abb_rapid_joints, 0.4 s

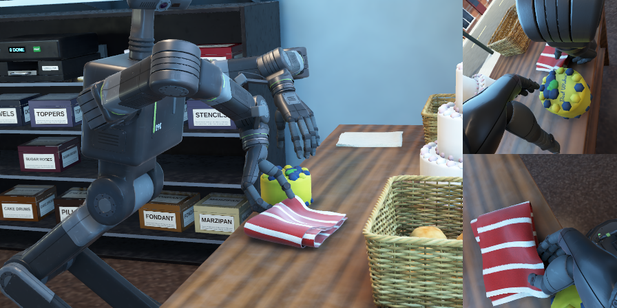R joints -58 147 56 122 -101 87 58, 473 -213 842, 73 -6 -68, -55 -63 -54, 35, tips 15 22 125, 21 73 126, 3 71 126, -13 72 123, -28 75 110. L joints 102 28 -84 115 -108 68 -137, 448 -25 917, 0 0 -100, -67 74 0, 96, tips 15 13 123, 21 -105 124, 4 -107 125, -13 -107 122, -28 -104 102. Torso joints 188. Camera 900 -1663 1315, -34 91 -23, 94 33 -6
T_ROB_R: MoveAbsJ [-57.6,146.9,56.1,121.8,-101.2,86.7,58.2], vmax, fine, tool0;
T_ROB_R: g_MoveTo 34.5;
T_ROB_R: Set_thumb [14.9,22.2,124.5];
T_ROB_R: Set_index [20.8,72.7,126.0];
T_ROB_R: Set_middle [3.1,70.7,125.6];
T_ROB_R: Set_ring [-13.2,72.0,122.5];
T_ROB_R: Set_little [-28.4,75.0,110.1];
T_ROB_L: MoveAbsJ [102.4,28.3,-83.5,115.0,-108.2,67.9,-137.3], vmax, fine, tool0;
T_ROB_L: g_MoveTo 96.0;
T_ROB_L: Set_thumb [15.1,12.7,122.9];
T_ROB_L: Set_index [21.0,-105.0,124.4];
T_ROB_L: Set_middle [4.0,-106.8,125.3];
T_ROB_L: Set_ring [-12.7,-106.6,121.7];
T_ROB_L: Set_little [-28.2,-104.0,102.4];
Set_torso [187.7];

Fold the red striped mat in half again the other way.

T_ROB_R: MoveAbsJ [-57.3,146.9,56.2,121.8,-100.9,86.8,58.0], vmax, fine, tool0;
T_ROB_R: g_MoveTo 42.5;
T_ROB_R: Set_thumb [14.9,18.2,124.5];
T_ROB_R: Set_index [21.1,76.0,125.4];
T_ROB_R: Set_middle [3.8,76.1,125.2];
T_ROB_R: Set_ring [-12.1,75.3,121.7];
T_ROB_R: Set_little [-27.4,78.0,109.1];
T_ROB_L: Set_thumb [14.7,12.8,122.5];
T_ROB_L: Set_index [20.5,-105.9,124.2];
T_ROB_L: Set_middle [4.0,-106.9,125.3];
T_ROB_L: Set_ring [-12.9,-106.9,121.4];
T_ROB_L: Set_little [-28.1,-104.2,102.5];
